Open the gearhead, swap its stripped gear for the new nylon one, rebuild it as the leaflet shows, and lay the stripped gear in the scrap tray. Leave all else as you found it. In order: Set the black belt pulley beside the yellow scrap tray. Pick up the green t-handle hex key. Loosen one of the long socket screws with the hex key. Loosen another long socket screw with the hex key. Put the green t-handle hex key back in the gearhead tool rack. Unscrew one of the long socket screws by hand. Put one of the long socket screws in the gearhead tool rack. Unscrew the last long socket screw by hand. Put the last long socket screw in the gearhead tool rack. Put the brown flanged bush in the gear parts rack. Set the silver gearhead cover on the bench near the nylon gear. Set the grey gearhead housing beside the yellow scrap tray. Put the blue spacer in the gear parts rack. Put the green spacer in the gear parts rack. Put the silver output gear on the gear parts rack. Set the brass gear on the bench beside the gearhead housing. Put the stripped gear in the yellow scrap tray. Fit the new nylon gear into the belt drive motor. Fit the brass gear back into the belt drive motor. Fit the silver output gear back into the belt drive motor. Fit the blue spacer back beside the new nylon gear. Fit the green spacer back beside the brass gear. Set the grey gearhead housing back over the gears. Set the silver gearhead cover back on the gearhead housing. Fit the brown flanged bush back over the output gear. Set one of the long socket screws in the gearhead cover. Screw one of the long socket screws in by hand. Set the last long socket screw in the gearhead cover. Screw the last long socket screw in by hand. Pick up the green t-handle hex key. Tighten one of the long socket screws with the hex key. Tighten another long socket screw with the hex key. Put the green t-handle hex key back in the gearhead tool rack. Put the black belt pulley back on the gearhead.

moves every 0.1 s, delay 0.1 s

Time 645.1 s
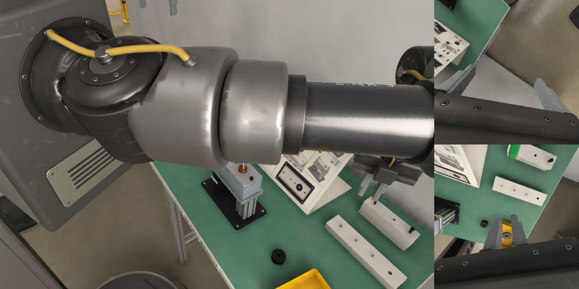C543 R584631346500600500591500458018e571539291 L458579481500600500417500556110e399505466

R521500492500480500500
R522501493500480500500
R524502494500480499500
R526502495500479499500
R527504497500480500500
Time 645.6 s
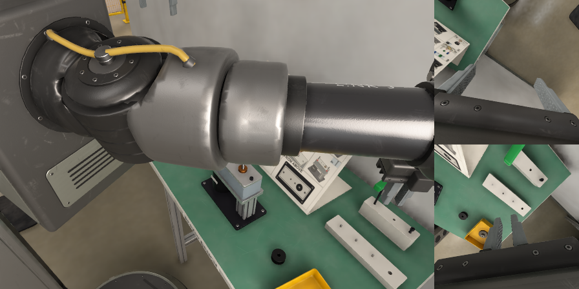C543 R595632342500600500600500492018e571539291 L458579481500600500417500556110e399505466

R529506499500480500500
R532508503500479499500
R533509507500480499500
R533511510499481500500
R533514512499482500500
